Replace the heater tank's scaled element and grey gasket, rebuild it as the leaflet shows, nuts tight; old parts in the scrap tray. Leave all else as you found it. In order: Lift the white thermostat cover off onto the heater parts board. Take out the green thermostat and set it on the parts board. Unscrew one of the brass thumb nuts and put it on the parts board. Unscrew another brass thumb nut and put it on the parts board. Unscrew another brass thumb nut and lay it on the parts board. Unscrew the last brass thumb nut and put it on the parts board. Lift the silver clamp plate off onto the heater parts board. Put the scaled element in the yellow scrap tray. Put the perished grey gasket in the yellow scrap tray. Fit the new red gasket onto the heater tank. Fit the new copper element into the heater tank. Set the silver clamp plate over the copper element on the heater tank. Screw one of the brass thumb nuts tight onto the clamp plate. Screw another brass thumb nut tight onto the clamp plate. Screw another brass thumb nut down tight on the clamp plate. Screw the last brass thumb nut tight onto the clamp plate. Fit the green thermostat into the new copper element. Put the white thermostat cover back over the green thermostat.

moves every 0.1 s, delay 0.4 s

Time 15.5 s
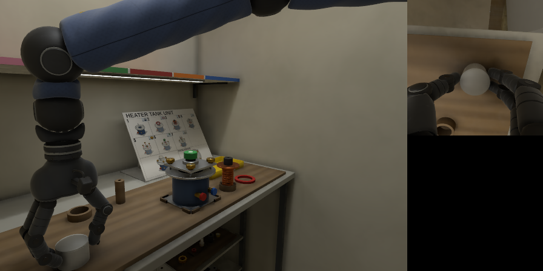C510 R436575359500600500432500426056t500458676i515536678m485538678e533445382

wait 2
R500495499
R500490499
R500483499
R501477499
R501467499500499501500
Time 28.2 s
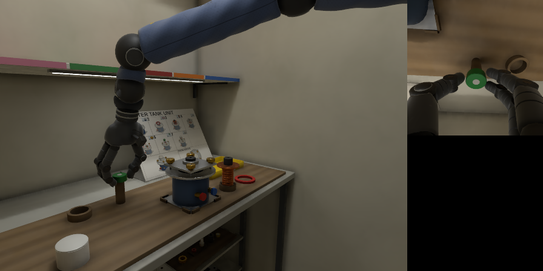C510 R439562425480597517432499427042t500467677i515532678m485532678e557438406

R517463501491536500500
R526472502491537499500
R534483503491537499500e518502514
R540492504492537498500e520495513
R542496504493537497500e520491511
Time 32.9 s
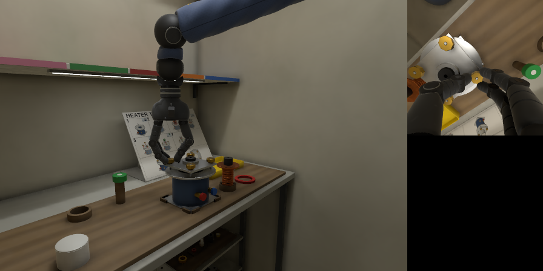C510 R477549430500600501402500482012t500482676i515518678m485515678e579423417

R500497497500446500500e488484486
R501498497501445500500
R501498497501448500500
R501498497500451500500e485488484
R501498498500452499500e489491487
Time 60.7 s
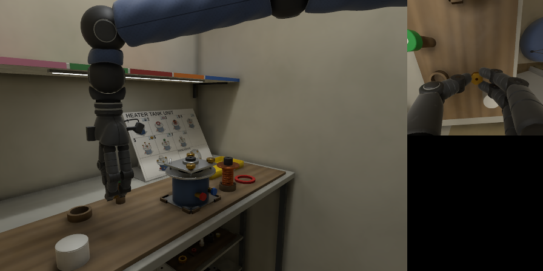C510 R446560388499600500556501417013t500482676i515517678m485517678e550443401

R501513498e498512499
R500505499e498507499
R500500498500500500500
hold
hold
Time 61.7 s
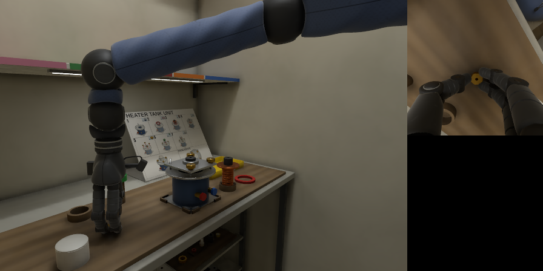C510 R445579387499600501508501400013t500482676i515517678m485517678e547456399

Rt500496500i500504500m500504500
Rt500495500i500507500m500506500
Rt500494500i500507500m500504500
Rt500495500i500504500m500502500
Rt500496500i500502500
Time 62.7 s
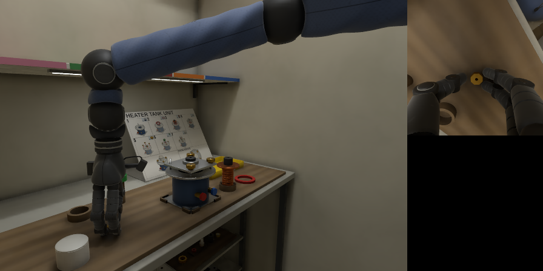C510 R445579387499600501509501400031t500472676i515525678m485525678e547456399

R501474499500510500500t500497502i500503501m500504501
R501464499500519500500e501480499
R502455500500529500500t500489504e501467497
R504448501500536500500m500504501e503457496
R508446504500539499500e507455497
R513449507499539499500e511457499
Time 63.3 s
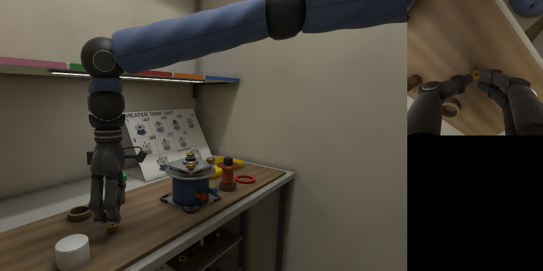C510 R446571387499600501498501400013t500482674i515518676m485518676e548453401

R521459514499539499500e520469508
R529468521500539500500e526475514
R538483526500539499500e532487521
R542493529499539499500e536498526
R543499530499539500500e536497524
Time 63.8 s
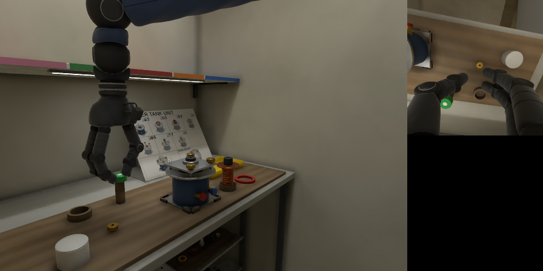C510 R450545390499600501435500424027t500474676i515524678m485524678e553430401

R543499530500539500500e538498523
R543498528500539499500e538506524
R543498528500539499500e538502521
R543498529500539500500e538496517
R542498529500538500500e539501517
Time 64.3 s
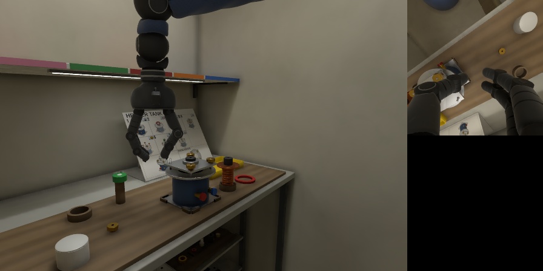C510 R471539405499600501401499488027t500474676i515524678m485524678e573421413

R543499529499538499500e541511519
R540501527499536500500e538513517
R532511521500528499500
R521519514500518499500
R509519506
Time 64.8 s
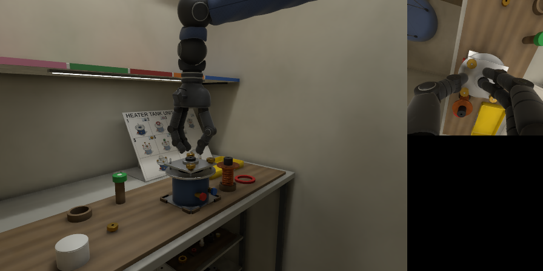C510 R495539421500600501418499557027t500474676i515524678m485524678e596420424

R502513500501502500500
R500509498
R501505498
R501502499
hold
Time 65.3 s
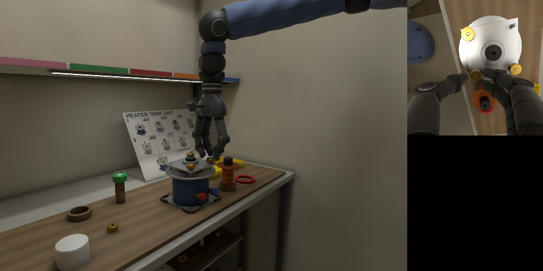C510 R507546430500600500444500583027t500474676i515524678m485524678e610428431

hold
hold
R499498498t500505500i500495500m500495500
R499498497499500500500
Rm500495500
R500498498t500505500i500495500m500495500
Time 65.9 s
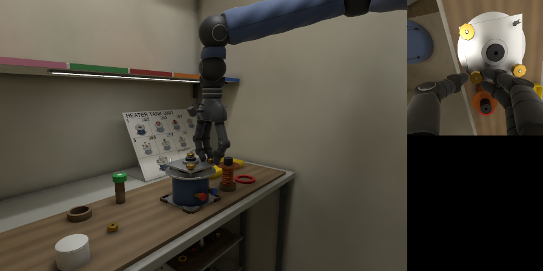C510 R507549430500600501445499583027t500474676i515524678m485524678e610430431

Rt500505500i500495500m500500499
Rt500499500m500501500
Rt500504499i500498499m500495499
Rt500510496i500493497m500489497
Rt500515494i500490496m500487496
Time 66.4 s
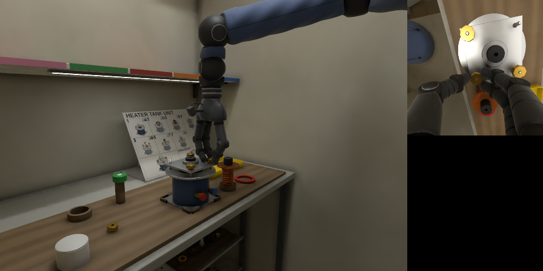C510 R507549430500600500444500583017t500480677i515518678m485520679e610430431

hold
R500498498500489500500i500490496m500488496e496496498
R500498499500469500500t500515494i500489496m500487496
R500498499501455500500t500518493i500486495m500485495
R501498499501450500500t500519491m500484494e495489496
R501498499500450500500
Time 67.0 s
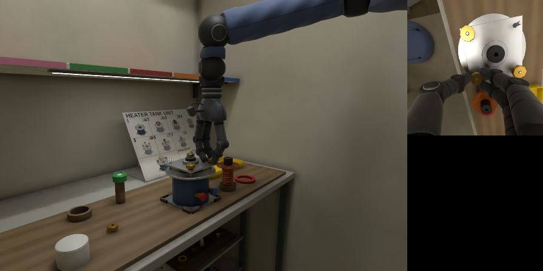C510 R507549430500600500443500582014t500481676i515517678m485519678e610430431

R500498499500451500500t500517493i500489496m500486495e495488495
R500498499500451500500t500519492i500488495m500484494
R500498499501451500500m500485494e493487494
R500498499501451500500
R499498499500449500500e492487493
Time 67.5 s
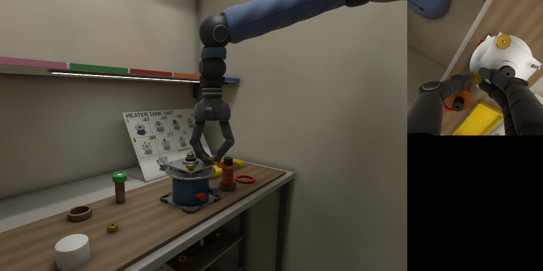C510 R507549430500600501401500512013t500481676i515515677m485518678e608423429

R499498499500449499500
R499497499501450500500e491487492
R499498499500449500500
R499498498500449500500e491487492
R499498498500450500500
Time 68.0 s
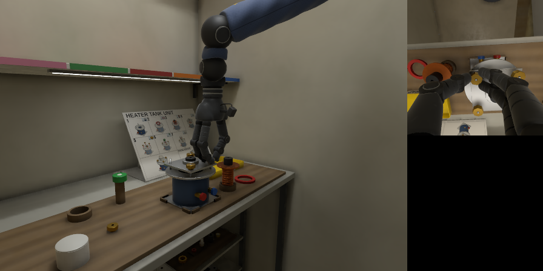C510 R508549431500600501431500428013t500481676i515515677m485518678e606415426

R499498498501450500500e490486490
R499498498501450500500
R499498497500449500500e488486489
R499498497500450500500
R499498497500451500500
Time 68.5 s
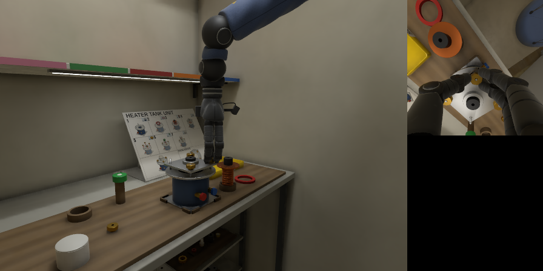C510 R507549431499600501519501402013t500481676i515515677m485518678e602407421

R500498497500451500500e493497495
R500498497500452500500e497503500
R500498497500451500500e498504501
R500498496500452500500e498504501
R501498496500452500500e498505502
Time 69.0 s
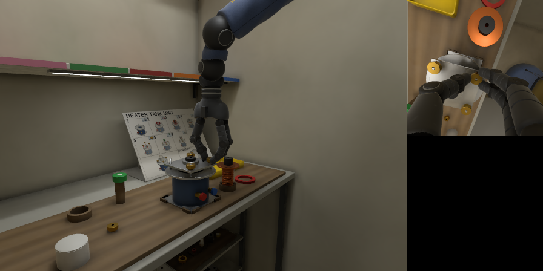C510 R506549431499600500591501458013t500481676i515515677m485518678e597398415

R501498497500452500500e498504502
R501498497500452500500e498503501
R501498497500452500500e498504501
R501498497500452500500e498504501
R502498497500451500500e498505502
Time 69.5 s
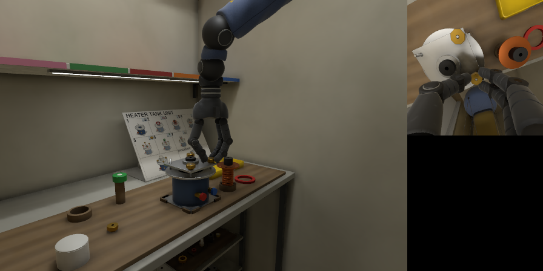C510 R506549431499600500589501546013t500481676i515515677m485518678e596397414

R502498498500453500500e498505502
R501498498500470500500
hold
R501498498500499500500
hold
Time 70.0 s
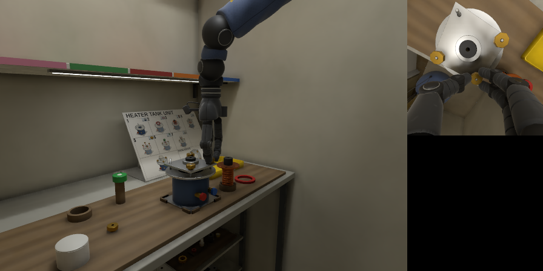C510 R506549430500600500518500598013t500481676i515516677m485518678e596397414

Rt500515494i500490497m500488496
Rt500506498i500496499m500495499e501508505
R502497499500501500500t500499500i500501500m500501500e504512508
R502497499500509500500t500498500i500502500m500501500e509520514
R501496498500519500500t500497499i500503499m500503499e515531521
R500497499500533500500t500496499i500503499m500504499e518543526
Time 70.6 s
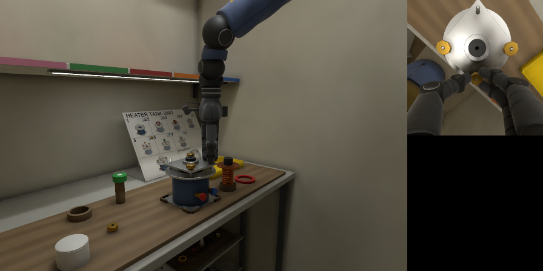C510 R506549430500600500500500600014t500481676i515516678m485519678e596397414

R500498499500544500500t500496500i500505500
R499499499500548499500i500505500
R498498498500549499500t500498501
R499499498500550500500
R500499499500550500500
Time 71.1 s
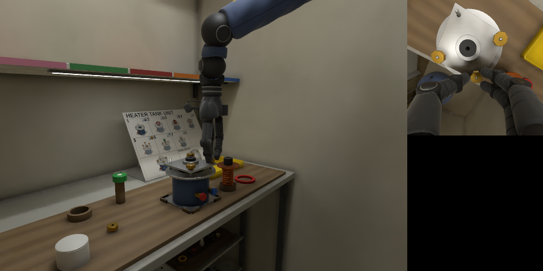C510 R507548430499600500536501593022t500477676i515520677m485522678e604409423

R500499499500549500500i500500501e502517506
R499499500500549500500
R500499499500550500500
R500498499500546500500e501510503
R500498499500544500500e498505501
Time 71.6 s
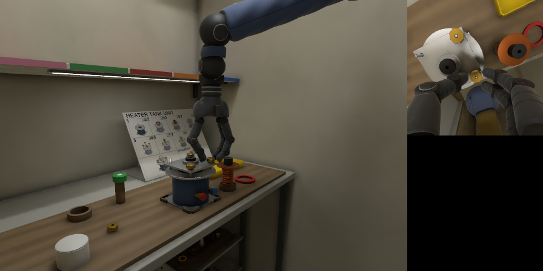C510 R506548430499600500596501526027t500475677i515525678m485524678e608420428

R500498499500543500500
R501499499500545500500e500512503
R501499499500548500500
R501499499500549500500
R501499499500550500500e501515504
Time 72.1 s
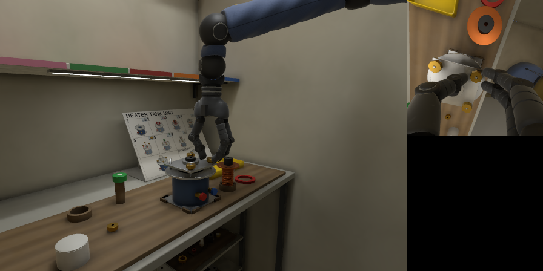C510 R506548431499600500582501442027t500475677i515524678m485524678e609425430

R501498499500549500500
R501498498500550499500
R500499498500549500500e499512502
R500499498500548500500
R501499498500547500500
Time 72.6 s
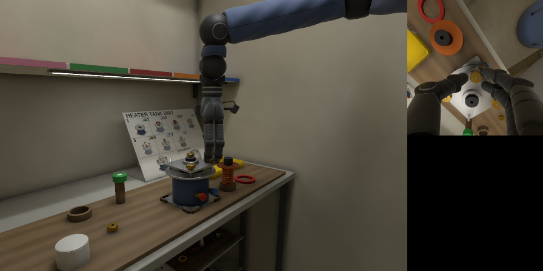C510 R507548431499600501504501400027t500475677i515524678m485524678e611431432

R501498498500547500500e500512502
R501498498499547500500
R501498497499547500500
R501499498500548500500e498510501
R500499498500548500500
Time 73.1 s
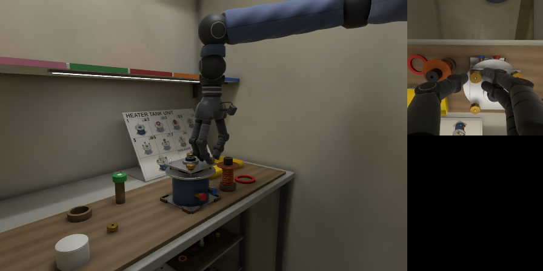C510 R507548431500600502423501436027t500475677i515524678m485524678e612437433

R499499497500546500500e498503500
R500499497500545500500e498496499
R500498498500542500500e497491498
R500500498500538500500e497486497
R500501498500530500500e496483496
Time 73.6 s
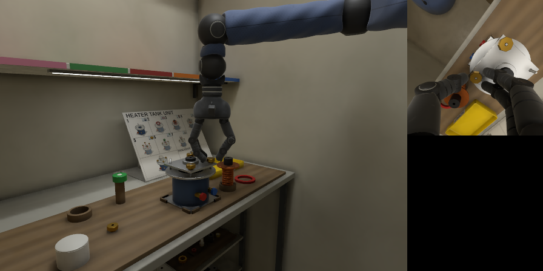C510 R507548430500600500402500520027t500475677i515524678m485524678e612442434

R500500498500516500500
hold
hold
hold
Rt500505500i500494500m500496501
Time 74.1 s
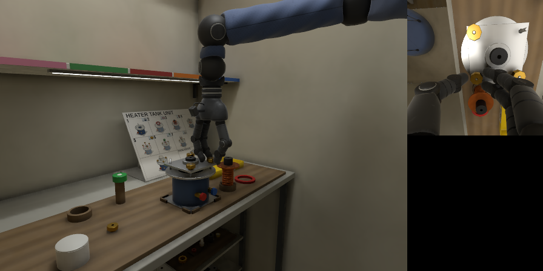C510 R507549430501600500436500577027t500475677i515524678m485524678e611436433

hold
Rt500505500i500494500
Rt500505500i500494500m500494500
Rt500505500i500494500m500494500
Rt500502499i500498499m500498499
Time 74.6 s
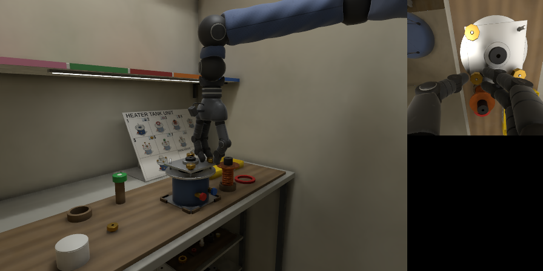C510 R507549430500600500437500578024t500477677i515522679m485523678e611435433

Rt500506498i500495498m500496498
Rt500510495i500492496m500492496
R501498499500493500500t500512495i500490496m500490496e498497499
R501498499501474500500
R501497500501457501500t500512495
R501497500501450501500e498489497
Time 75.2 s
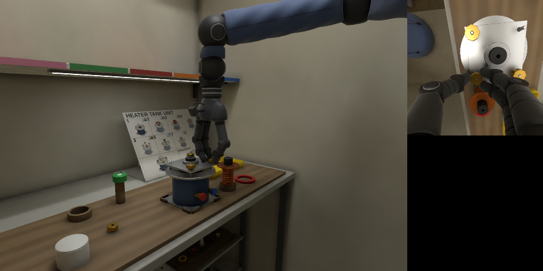C510 R507549430500600500437500578015t500480677i515517679m485519678e611435433

R500497500500450500500
R500497500500451500500
R499497500501451500500e496489496
R499497500501450500500
R499497499500451500500e494487495
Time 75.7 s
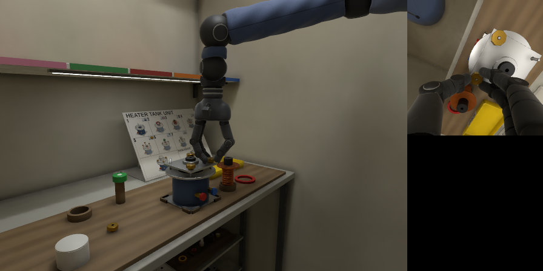C510 R508549430500600501403499524014t500481676i515517678m485518678e611431432

R499497499500451500500
R498497499501450500500
R498497499501450500500e493487494
R499497498500451500500
R499497498500451500500e492487493
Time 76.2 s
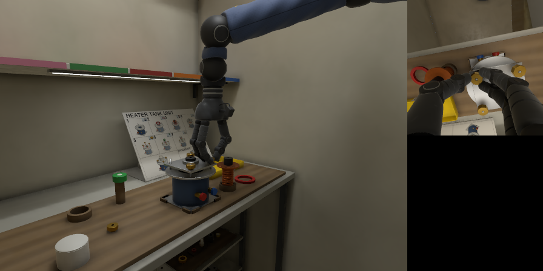C510 R508549431499600500422500437014t500481676i515517678m485518678e609424429

R499498498500451500500
R499497497500451500500e492488493
R499497497500450500500e491485491
R499498497501450500500
R499497497501451501500
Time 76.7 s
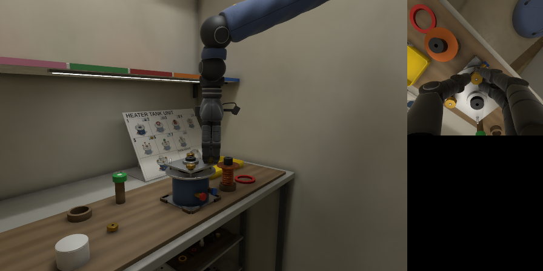C510 R507549431500600500504500400014t500481676i515516678m485518678e606416426

R500497496500450500500e490486491
R500498497500449500500e487484488
R500498496500449500500
R501497496500449500500
R502498497500449500500
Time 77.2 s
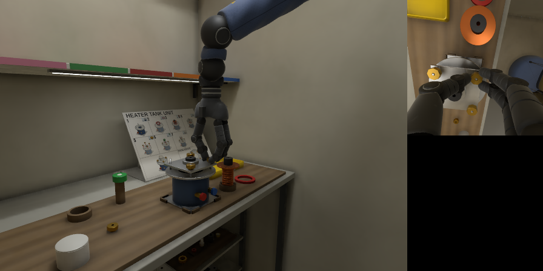C510 R506549431499600500583501445014t500481676i515516678m485517678e602407421

R502498497500451500500e492494494
R502497497500452500500e496500499
R502498497500453500500e499503501
R502498498500453500500e499505502
R502497498500453500500e499504502
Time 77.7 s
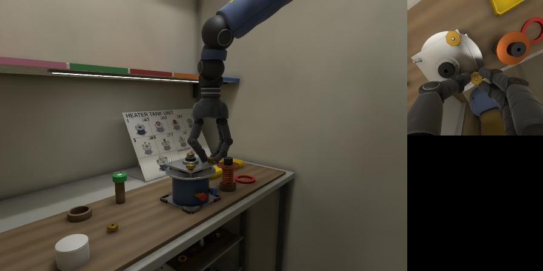C510 R506549430500600500593500537013t500481676i515516678m485517678e596398415

R502498498501452500500e499504502
R502498498501461500500e498504501
R502498499500479499500
R501498499500494499500m500493498
hold
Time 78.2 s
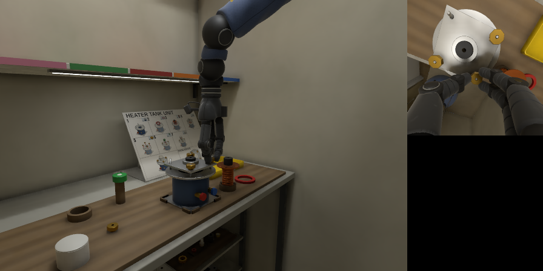C510 R506549430500600500529500596013t500481676i515516678m485517678e596397414

hold
R501497499t500507498i500494498m500496499e503508506
R501497499500502500500t500501500i500499500m500499500e506513510
R501496499500510500500t500499500i500501500m500501500e511521515
R501495499500521500500t500498500i500503500m500502500e516533522
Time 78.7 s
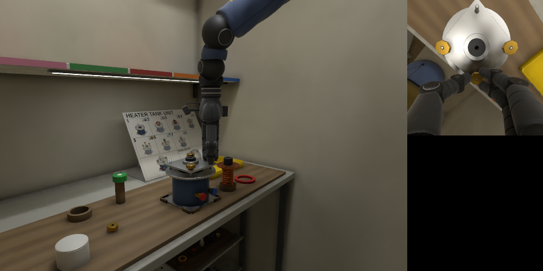C510 R507549430500600501501499600014t500481676i515516678m485518678e596397414

R500497499500534500500t500497499i500504499m500504499e518541525
R500499499500545500500t500495499i500506499m500505499
R499500498500549500500t500495500i500506500m500504500
R498498498500549500500t500496500i500504500
R499499498500549500500t500499500i500501500
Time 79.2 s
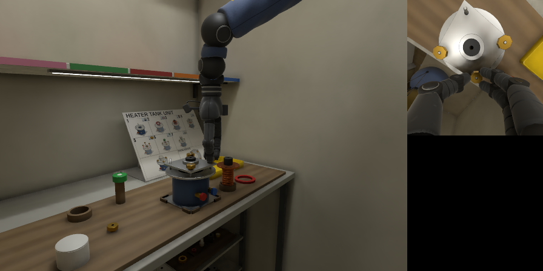C510 R507547430500600501523500597018t500479677i515519679m485519678e601405420

R500499499500550500500
R500499500500549500500t500501500e502517506
R499498500500549500500
R500499499500550500500
R501499499500548500500e500510503
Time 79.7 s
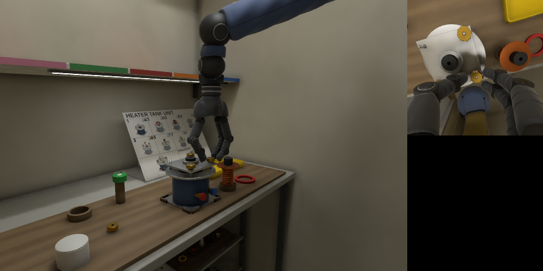C510 R507548430500600500591500541028t500474676i515525678m485524678e607418427

R500499499500544500500e499504501
R500498498500543500500
R501499499500545500500
R501498500500547500500e502514504
R501499500500549500500
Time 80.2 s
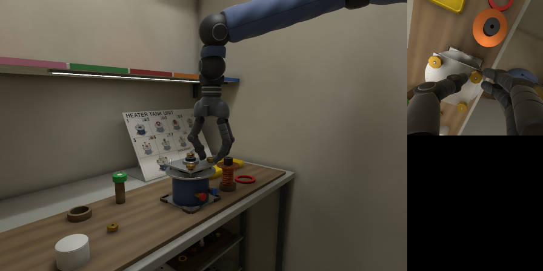C510 R507548431499600500588501453027t500474676i515525678m485524678e609425430

R500498499500550500500
R501498498500549500500e501513503
R501499498500548500500
R501498498500548500500
R501498498499548500500e499512502
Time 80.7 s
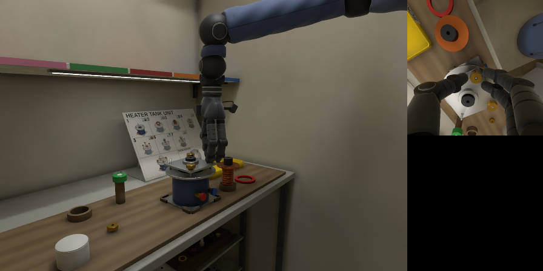C510 R507548431499600501520501402027t500474676i515525678m485524678e611430432

R501499498499547500500
R500498498500547500500
R501499498500547500500e500512502
R501499498500547500500
R500498497500547500500
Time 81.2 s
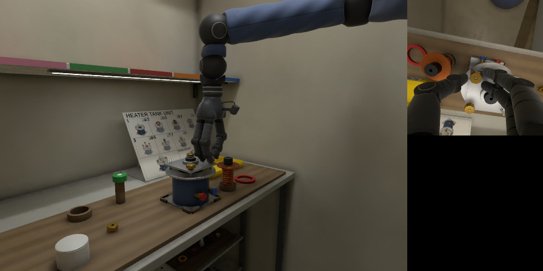C510 R507548431499600501435500424027t500474676i515525678m485524678e612436433

R500499497500547500500e498510501
R500499497500546500500
R500498498500544500500e498496499
R500499498500542500500e496487497
R499500497500539500500e493480495
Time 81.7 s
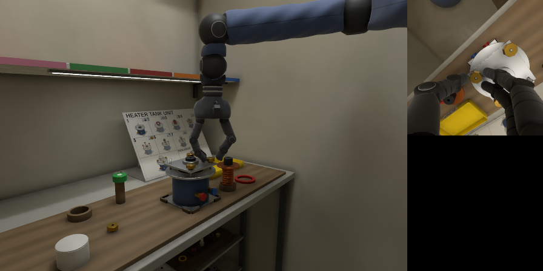C510 R507548430500600501400499503027t500474676i515525678m485524678e613442434

R500502498500530500500e494480495
R500499499500516500500
hold
hold
hold
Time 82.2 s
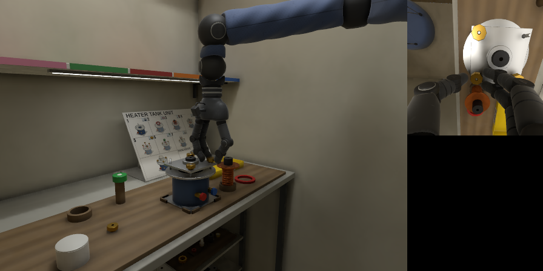C510 R507549430500600501431500573027t500474676i515525678m485524678e611438433

Rt500504500i500495500m500495500
hold
Rt500504500m500495500
Rt500504500i500495500m500495500
Rt500504500i500495500m500495500
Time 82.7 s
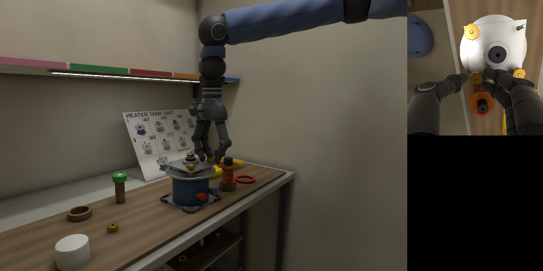C510 R507549430500600501438500578027t500474676i515524678m485524678e611434432

Rt500499500m500499500
Rt500501499i500499499m500498499
Rt500506498i500496498m500495498
Rt500509497i500495498m500493497
hold
R500498498500493500500
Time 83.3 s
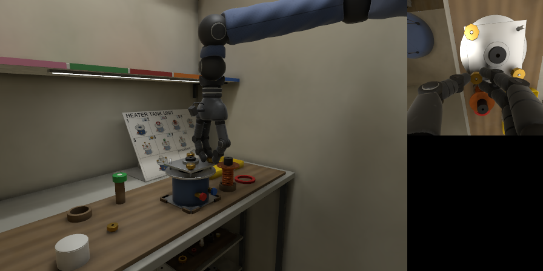C510 R507549430500600501437499578017t500479677i515518678m485518679e611434432

R500498499500474500500i500494498
R501498499500459501500m500493498e499491498
R501498499500453501500t500508497
R500498499500451500500t500509497i500493498m500492498
R500498499501450500500t500511496i500493497m500491497e495489496
R500498499501450500500
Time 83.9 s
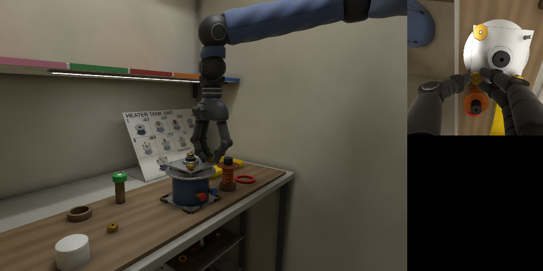C510 R507549430500600501419500559014t500480676i515517678m485517678e611434432

R500498499500451500500m500492497e494488495
R499498499500450500500
R499498499500450500500
R499498499501450500500e492487494
R499498499501450500500
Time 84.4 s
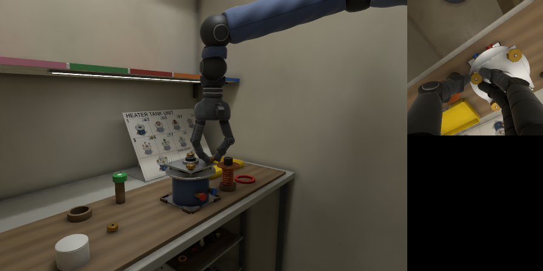C510 R507549431499600501404500472014t500481676i515516677m485517678e610426430

R499498498500450500500
R499498498500451500500e492488493
R499498498501450500500
R499498498501451500500
R499498497500451500500e490487492
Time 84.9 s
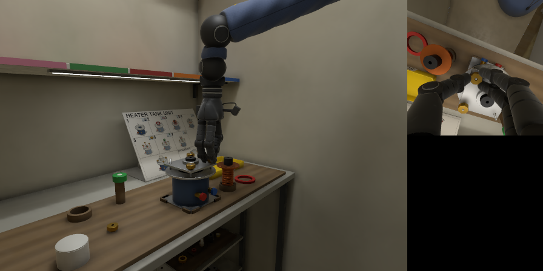C510 R507549431499600500466500406014t500480676i515516677m485516678e607419427

R499498497500451500500
R500498497500450500500
R500498497500450500500e489487490
R500498497501449500500
R500498497501449500500
